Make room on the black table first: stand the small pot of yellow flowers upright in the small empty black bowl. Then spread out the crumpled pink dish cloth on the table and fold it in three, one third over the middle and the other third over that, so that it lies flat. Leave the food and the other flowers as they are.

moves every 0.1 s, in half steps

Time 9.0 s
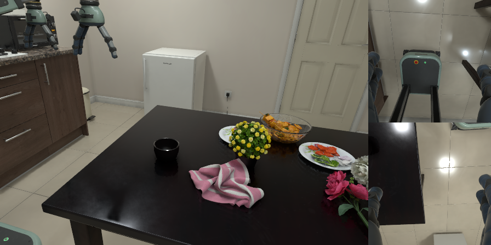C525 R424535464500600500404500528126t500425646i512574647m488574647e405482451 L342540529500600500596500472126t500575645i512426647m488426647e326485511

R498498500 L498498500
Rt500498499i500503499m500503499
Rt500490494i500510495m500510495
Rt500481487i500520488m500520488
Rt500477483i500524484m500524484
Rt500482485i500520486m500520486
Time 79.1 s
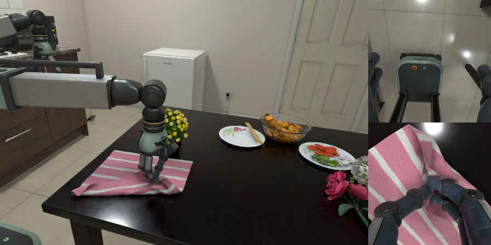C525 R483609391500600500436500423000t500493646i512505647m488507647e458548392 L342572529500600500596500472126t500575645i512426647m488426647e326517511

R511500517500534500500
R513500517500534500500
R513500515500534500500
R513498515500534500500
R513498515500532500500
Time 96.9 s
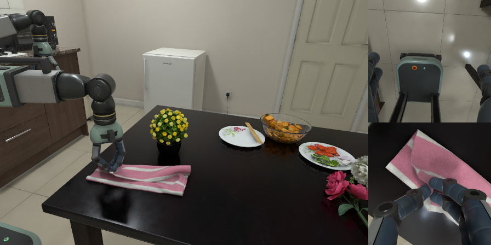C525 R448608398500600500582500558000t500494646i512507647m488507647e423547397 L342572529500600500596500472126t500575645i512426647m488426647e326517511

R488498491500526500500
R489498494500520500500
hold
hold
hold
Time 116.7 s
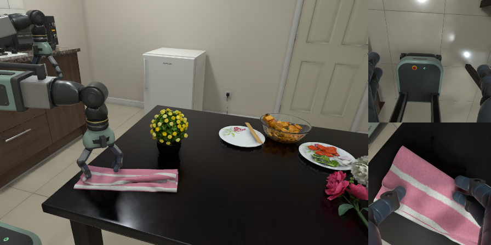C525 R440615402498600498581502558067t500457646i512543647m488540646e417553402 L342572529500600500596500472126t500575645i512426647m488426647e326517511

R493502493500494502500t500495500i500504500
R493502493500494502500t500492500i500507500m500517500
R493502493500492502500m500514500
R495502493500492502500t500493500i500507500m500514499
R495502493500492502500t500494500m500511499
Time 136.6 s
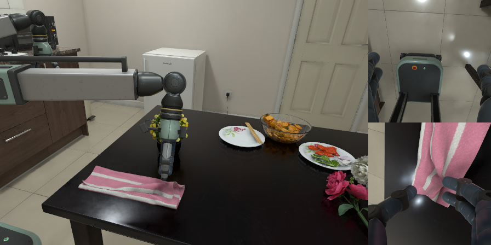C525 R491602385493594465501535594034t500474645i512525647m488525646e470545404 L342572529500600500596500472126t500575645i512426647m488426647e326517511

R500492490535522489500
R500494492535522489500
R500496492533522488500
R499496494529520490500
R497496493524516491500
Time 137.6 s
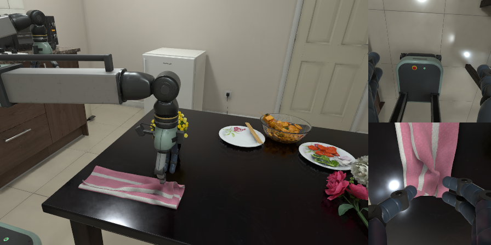C525 R491601383500600500524500597034t500474645i512525647m488525646e466541384 L342572529500600500596500472126t500575645i512426647m488426647e326517511

hold
R500500502500494500500
R502504502500486500500i500499500
R504506503500478500500t500504499i500497499m500498499
R505508503500474498500t500500501i500499500m500501500
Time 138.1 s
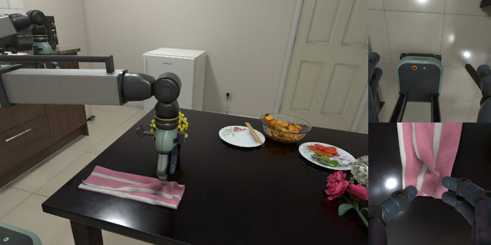C525 R492602383499600500516500599031t500475645i512524646m488524646e467542385 L342572529500600500596500472126t500575645i512426647m488426647e326517511

R505510503500470498500t500504499i500497499m500497500
R505512503500470498500t500499500i500501500m500501500
R505516503500474500500t500505499i500497500m500497500
R504522503500480500500t500499501i500501501m500500501
R502534502
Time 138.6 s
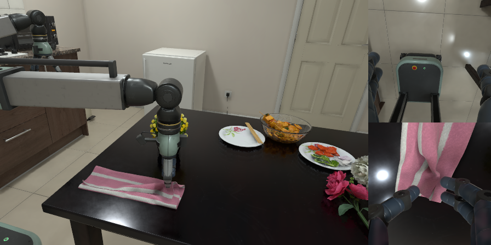C525 R493606383500600500498500600028t500477645i512522647m488523647e468545385 L342572529500600500596500472126t500575645i512426647m488426647e326517511

R500544502i500501500
R500546502t500499500
R498542502
R498526500
R498512500t500498500i500503500m500502500
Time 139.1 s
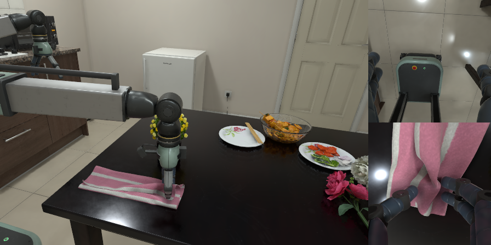C525 R493615383500600500496500600030t500476646i512523646m488523647e468553385 L342572529500600500596500472126t500575645i512426647m488426647e326517511

hold
R498502498t500495500i500505500m500506500
Rm500507500
R499502496t500493500i500506500m500509500
Rt500493500i500506500m500509500
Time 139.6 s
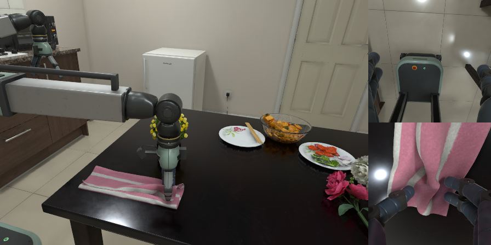C525 R493615383500600500496500600041t500470645i512529646m488528646e468553384 L342572529500600500596500472126t500575645i512426647m488426647e326517511

R499500496t500491500i500508500m500511500
Rt500492500i500508501m500511501
R499500496t500491499i500510500m500512500
Rt500492499i500510500m500504500
R498500498t500491500i500512500m500501500
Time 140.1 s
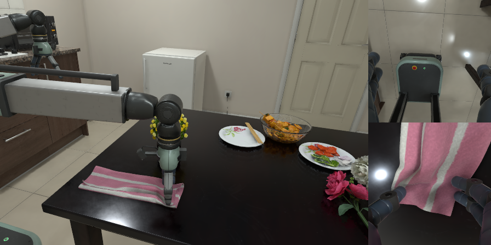C525 R493615382500600500496500600064t500458645i512538646m488541646e468553384 L342572529500600500596500472126t500575645i512426647m488426647e326517511

R498500498i500510500
R496498497
Rt500503500i500499500m500498500
R498498500t500511500i500492500m500494500
Rt500517498i500486499m500489499
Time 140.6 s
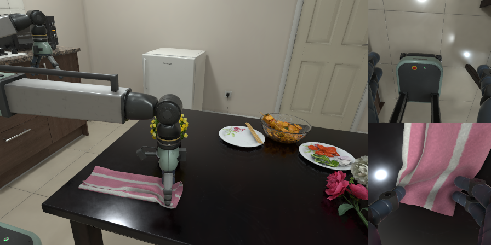C525 R493615381500600500497500600060t500461645i512539646m488538646e468553383 L342572529500600500596500472126t500575645i512426647m488426647e326517511

Rt500517498i500485499m500488499
Rt500511498m500491499
Rt500505500i500493500m500494500
R498498500m500496500
Rt500500502i500498501
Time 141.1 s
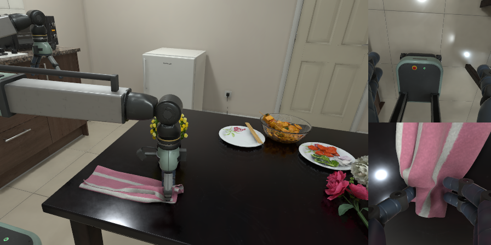C525 R493615381500600500497500600034t500474644i512525645m488526646e468553383 L342572529500600500596500472126t500575645i512426647m488426647e326517511

hold
Rt500499501i500499501m500500501
Rm500499501
hold
Rt500495501i500504501m500504501
R500502500t500494500i500506500m500506500
Rt500482500i500518500m500517500
Rt500483500i500519500m500515500
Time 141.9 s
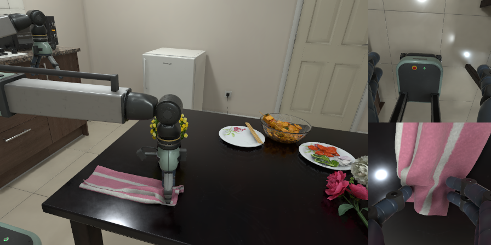C525 R493615381500600500497500600053t500464645i512533646m488535647e468553383 L342572529500600500596500472126t500575645i512426647m488426647e326517511

Rt500483500i500519500m500512500
Rt500489500i500514500
Ri500511500m500503500
Rt500494500i500510500m500504500
Rt500499500
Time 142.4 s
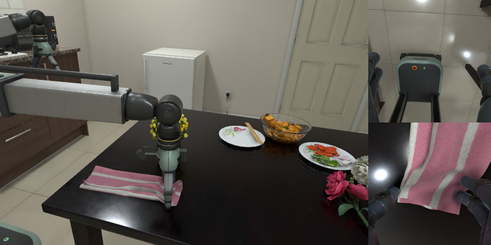C525 R493615381500600501497499600082t500449645i512550646m488545647e468553383 L342572529500600500596500472126t500575645i512426647m488426647e326517511

R498500502t500502500i500507500m500505499
Ri500504500
Rt500501500i500505500m500504499
Ri500503500m500501500
Rt500498501i500503501m500501501
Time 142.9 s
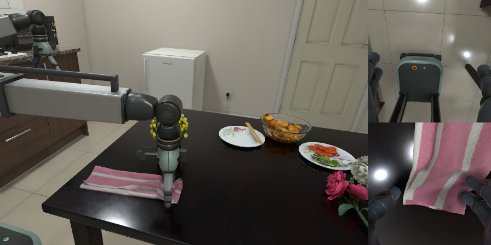C525 R493615381500600501497499600086t500450646i512555646m488551646e468553383 L342572529500600500596500472126t500575645i512426647m488426647e326517511

Rt500498500
R500496502t500497500i500502501m500502501
R500488502m500501500
R500478502t500496500i500503500m500503500
R498464502i500501500m500502500
R498454502i500498500
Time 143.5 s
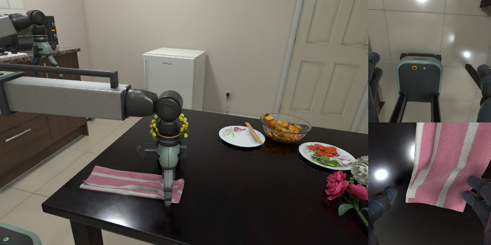C525 R493612381500600500497500600093t500445646i512557647m488554647e468551383 L342572529500600500596500472126t500575645i512426647m488426647e326517511

R498448500
R498448500
R498454500
R500462502i500499500
R500476502
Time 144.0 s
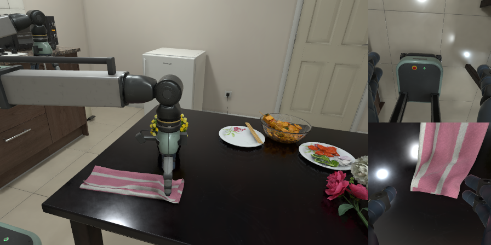C525 R493603381500600500497500600092t500445646i512555647m488554647e468543383 L342572529500600500596500472126t500575645i512426647m488426647e326517511

hold
hold
hold
R498496500t500507500i500493500m500494500
Rt500512500i500488500m500489500
Ri500488500m500489500
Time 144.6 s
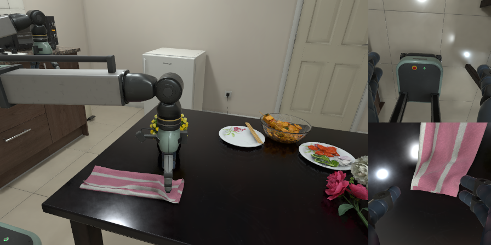C525 R493602381500600500497500600077t500453646i512547647m488547647e468542383 L342572529500600500596500472126t500575645i512426647m488426647e326517511

Rt500507500i500488500m500489500
Rt500504500i500495500m500495500
Rt500504500i500495500m500495500
Rt500505500i500496500m500495500
hold
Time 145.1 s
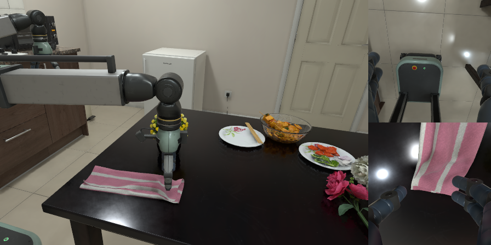C525 R493602381500600500497500600060t500460646i512537647m488537647e468542383 L342572529500600500596500472126t500575645i512426647m488426647e326517511

Rt500501500i500499500m500499500
Rt500506499i500495499m500495499
R500498502t500501500i500499500m500499500
R503502505500506500500t500506499i500496499m500495499
R507506507500514500500t500499500i500501500m500501500
R512512511498526500500
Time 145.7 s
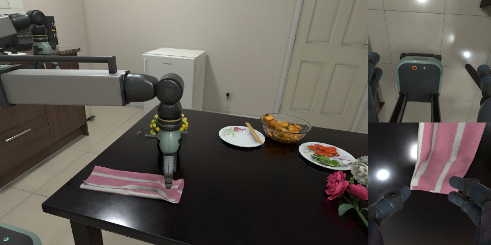C525 R494603382500600500500500600051t500465645i512534646m488533646e469542384 L342572529500600500596500472126t500575645i512426647m488426647e326517511

R516518511498532500500
R516522511498534500500
R514526511500532500500
R511532508500524500500
R507538506
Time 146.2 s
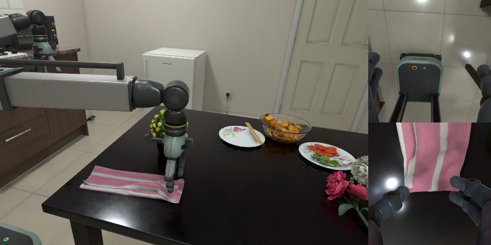C525 R497608384500600500522500598054t500463645i512535646m488535646e472547386 L342572529500600500596500472126t500575645i512426647m488426647e326517511

R502542502
R500540502t500497500i500503500m500503500
R498526502
hold
R498502500
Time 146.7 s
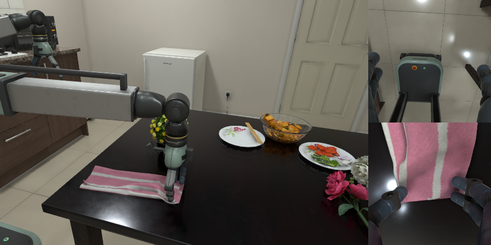C525 R498615384500600500524500597059t500461645i512537646m488537646e473553386 L342572529500600500596500472126t500575645i512426647m488426647e326517511

R498498500t500498500i500503500m500504500
R498490500i500504500
R498480502i500504501m500504501
R496468501
R489462504t500501500i500500501m500499500
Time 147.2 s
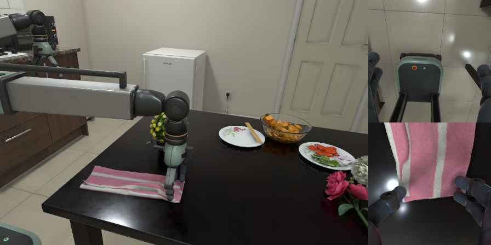C525 R498613384500600500524500597065t500459645i512541647m488541647e472551386 L342572529500600500596500472126t500575645i512426647m488426647e326517511

R473462513t500508499i500493499m500493499
R453468521t500505501i500495500m500495500
R428478530t500505501i500495500m500495500
R415488536t500504500i500495500m500495500
R421498535t500504500i500495500m500495500
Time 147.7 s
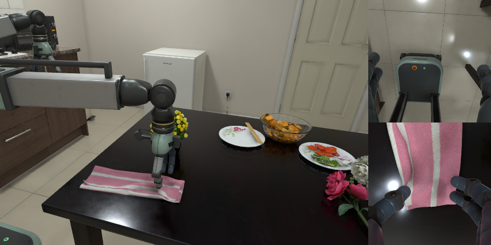C525 R487607388500600500524500597052t500466646i512535647m488535647e462547390 L342572529500600500596500472126t500575645i512426647m488426647e326517511

R437508528t500502500i500499500m500499500
R460522516t500506499i500496499m500496499
R476532509t500501500i500499500m500499500
R489536506t500505499i500495499m500496499
R493534503t500495500i500502500m500502500
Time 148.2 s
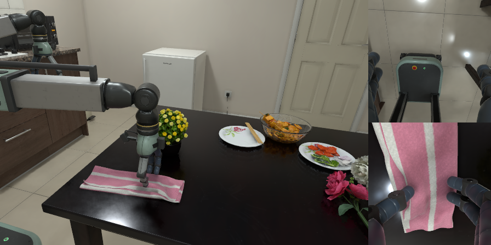C525 R478612392500600499524501597043t500471645i512531646m488531646e453551393 L342572529500600500596500472126t500575645i512426647m488426647e326517511

R498520500
R498510498t500492501i500506501m500506501
R499500496
R497500495t500494501i500508501m500508501
Rt500496500i500508500m500508500
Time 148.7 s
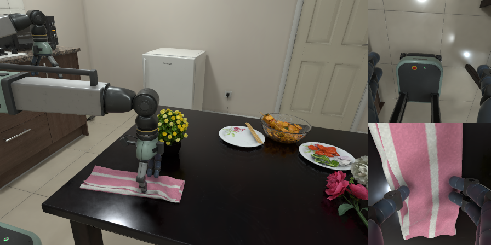C525 R478615392500600500524500597054t500463646i512534647m488535647e453553392 L342572529500600500596500472126t500575645i512426647m488426647e326517511

R496500497t500495500i500510500m500510500
R498492498i500509500m500508500
R498480498t500496500m500507500
R496466499t500496500i500504500m500504500
R487456501t500501500i500501500m500501500
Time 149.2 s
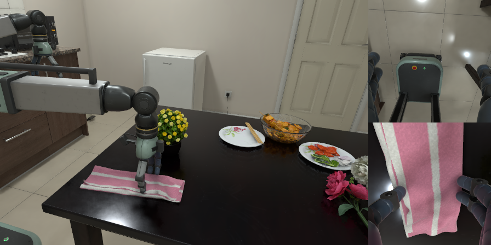C525 R478613391500600500524500597069t500458646i512545647m488545646e453551392 L342572529500600500596500472126t500575645i512426647m488426647e326517511

R466454505t500508499i500494500m500494500
R439460510t500513499i500490500m500490500
R405472515t500502500i500495500m500495500
R381482520t500501500i500495500m500495500
R367488522t500501500i500499500m500499500
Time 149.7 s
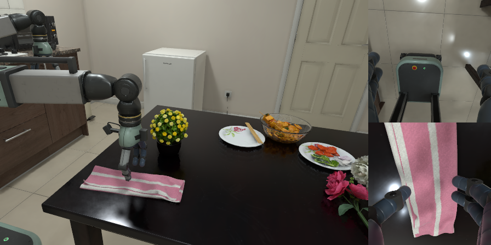C525 R464606393500600500524500597056t500465645i512538647m488538647e439545394 L342572529500600500596500472126t500575645i512426647m488426647e326517511

R367492522t500507499i500496500m500496500
R378494518t500501500i500495500m500495500
R397494515t500503500i500496500m500496500
R420496512t500508499i500492499m500492499
R443496511t500502500i500498500m500498500
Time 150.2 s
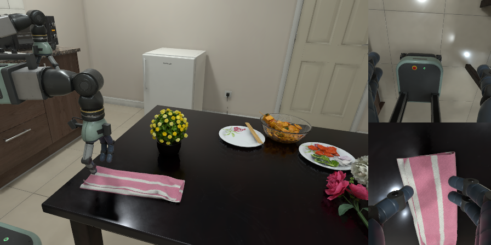C525 R440605397500600499524500597044t500471645i512532646m488532646e415545397 L342572529500600500596500472126t500575645i512426647m488426647e326517511

R466498507t500497500i500499500m500499500
Rt500494501
R496498501
hold
hold
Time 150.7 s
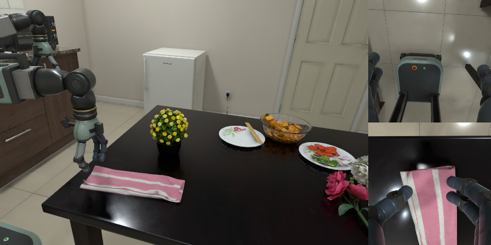C525 R436605398500600500524500597046t500468645i512531646m488531646e411545397 L342572529500600500596500472126t500575645i512426647m488426647e326517511

R496508501500506500500
R492522500500512500500
R491536502500512500500
R491544502500510500500
R496544501
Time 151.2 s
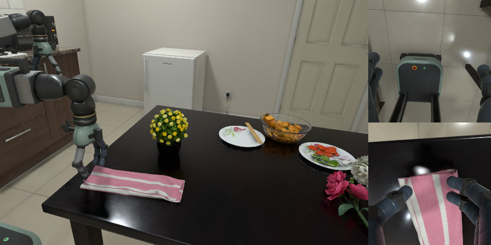C525 R435610398500600500530500595046t500468645i512531646m488531646e410549397 L342572529500600500596500472126t500575645i512426647m488426647e326517511

R496540501t500497500i500503500m500503500
R498524500
R498512498t500495500i500506500m500506500
R497502495
R497500495t500494500i500507500m500506500
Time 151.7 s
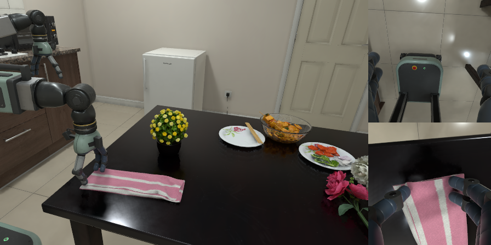C525 R434615398500600500531500595052t500465645i512533646m488534646e410553397 L342572529500600500596500472126t500575645i512426647m488426647e326517511

R498492498t500493500i500508500m500506500
R498482500i500507501m500506501
R500468500t500497500i500506501m500503500
R500452502t500501500i500500501m500499500
R499434504t500504500i500497500m500497500
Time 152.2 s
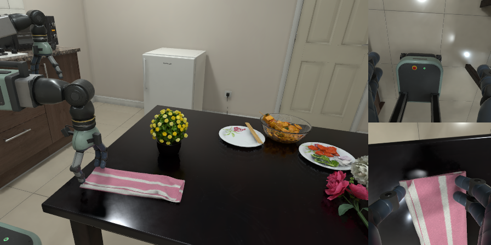C525 R434611397500600500531500595065t500459645i512542647m488540646e409549397 L342572529500600500596500472126t500575645i512426647m488426647e326517511

R496418507t500506500i500494500m500496500
R494402517t500503500i500497500m500498500
R490392527t500496500i500503500m500503500
R488388540t500492500i500507500m500507500
R484390548t500494500i500505500m500505500
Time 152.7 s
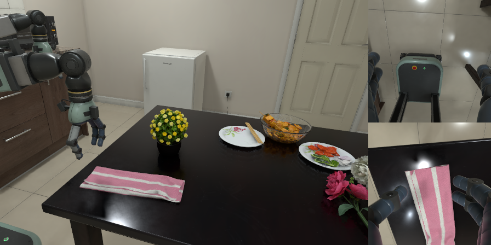C525 R433591401500600500531500595064t500459645i512540647m488540647e408534400 L342572529500600500596500472126t500575645i512426647m488426647e326517511

R486402548t500493500i500506500m500507500
R487416542t500495500i500505500
R489436532t500495500i500505500m500505500
R491452525
R495470515
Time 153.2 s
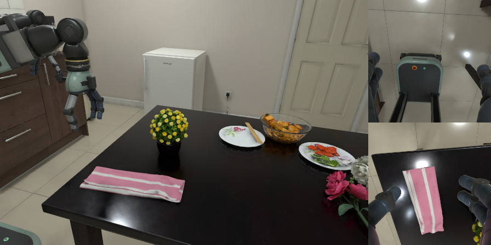C525 R431574409500600499531501595079t500451645i512547647m488547647e407521406 L342572529500600500596500472126t500575645i512426647m488426647e326517511

hold
hold
hold
hold
hold
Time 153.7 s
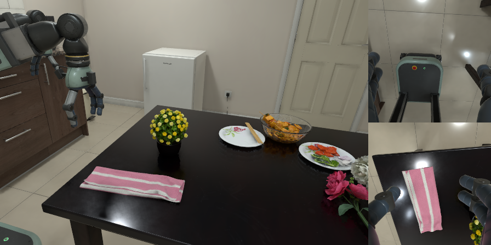C525 R431573410500600500531500595080t500451645i512548647m488548647e407520407 L342572529500600500596500472126t500575645i512426647m488426647e326517511

hold
hold
hold
hold
hold
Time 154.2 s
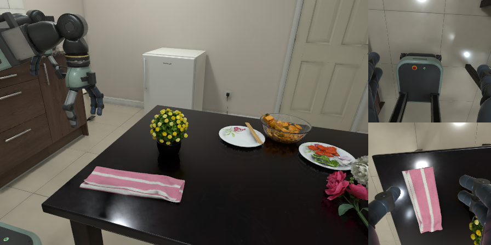C525 R431573410500600500531500595080t500451645i512548647m488548647e407520407 L342572529500600500596500472126t500575645i512426647m488426647e326517511

done
